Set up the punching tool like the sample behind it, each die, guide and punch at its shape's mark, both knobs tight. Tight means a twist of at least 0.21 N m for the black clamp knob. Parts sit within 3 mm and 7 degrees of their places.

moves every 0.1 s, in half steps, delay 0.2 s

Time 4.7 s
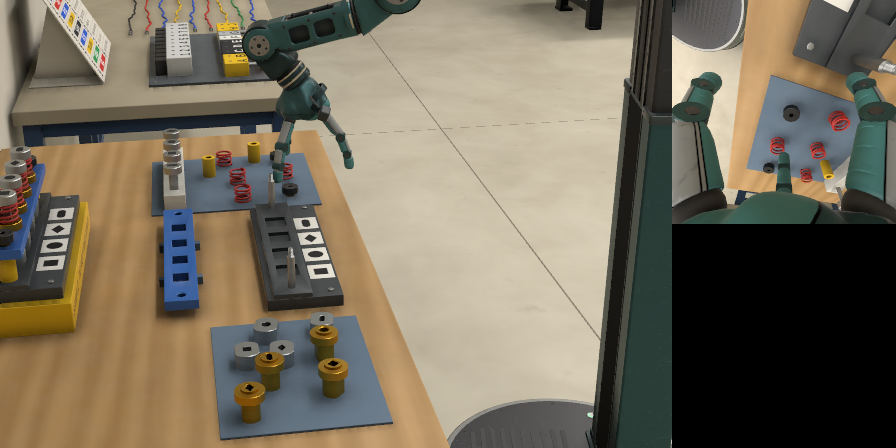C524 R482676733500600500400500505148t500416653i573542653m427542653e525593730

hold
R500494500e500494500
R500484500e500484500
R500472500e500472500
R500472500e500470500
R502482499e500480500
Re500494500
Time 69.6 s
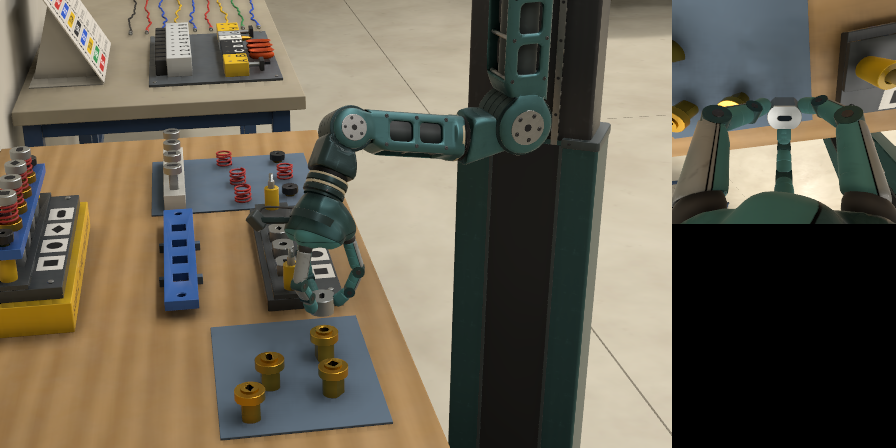C524 R492675604499600500552500586035t500474652i524514652m480512652e564626639

R481424574500496497500t500511496i488492494m512492494
R473458607502494499500i488492495m512492494
R468486627502492499500i488492495m512492494
R467496631500492500500i488492495m512492494
R469500631500492503500i488492495m512491494
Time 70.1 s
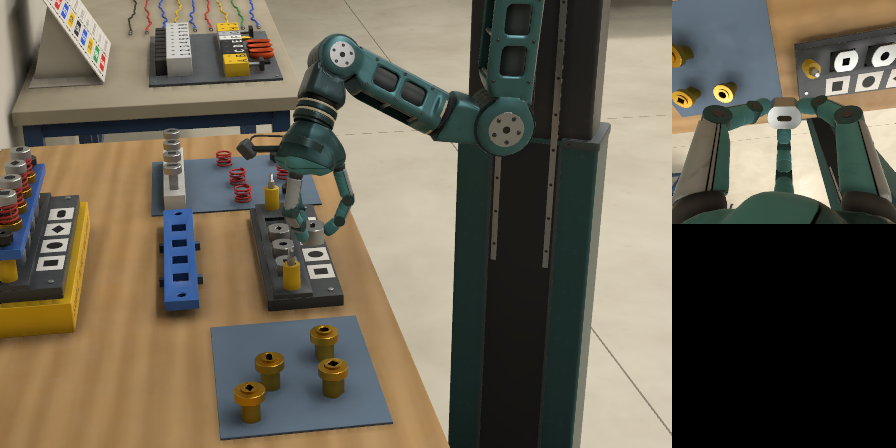C524 R487658624500600500549500587034t500474652i523513652m480512652e557626638

R471500630502492506500i488492495m512491494
R470500628505490512500i488492495m512491494
R470500628509490516500i488492495m512491494
R470500628510492515500i488492495m512491494
R471502630510492512500i488492495m512491494
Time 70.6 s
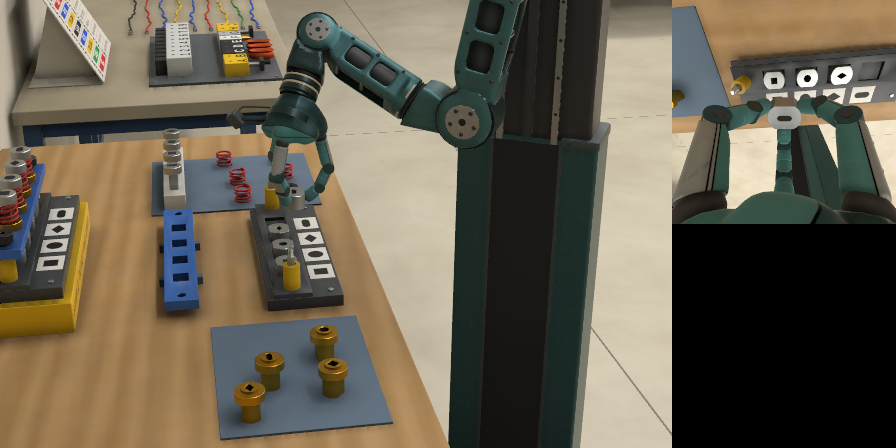C524 R479659656492600501542502591034t500474652i523513652m480512652e547625645

R470504628508492506500i488492495m512491494
R470510625508494501500i488492495m512491494
R473532607502496493500i489492495m511491494
R479556583497498487500i489492495m511491494
R488576547494498484500i489492495m511491494
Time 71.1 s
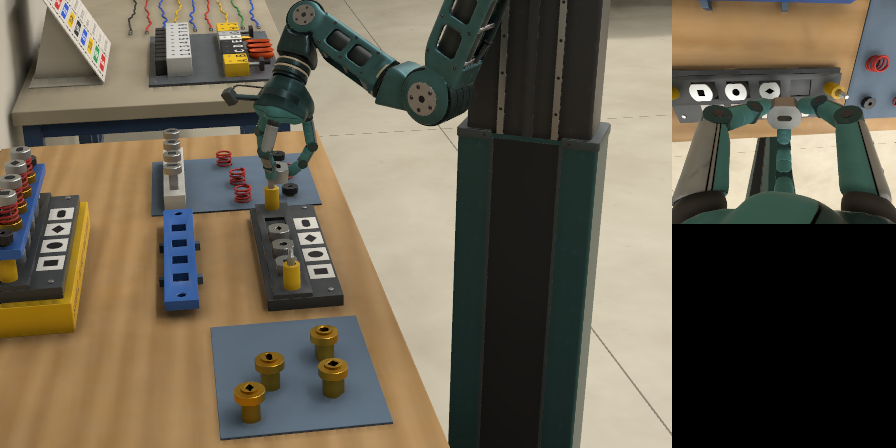C524 R472662688488599506536499593034t500474652i523513652m480512652e535619660

R494584518493500482500i488492495m511490494
R499574498494500487500i488492495m511490494
R499552496i489492495m511490494
R502530499499500498500i489492495m511490494
R502514499i489492495m511490494
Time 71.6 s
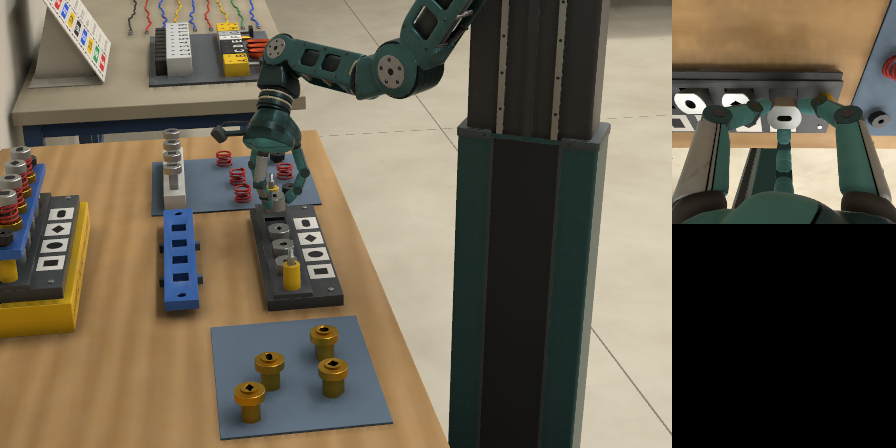C524 R470679694500600500535500594034t500474652i523513652m480512652e527613668

R500504500i489491495m511490494
R500502500i489491495m511490494
Ri489491495m511490494
Ri489491495m511490494
Ri489491495m510490494
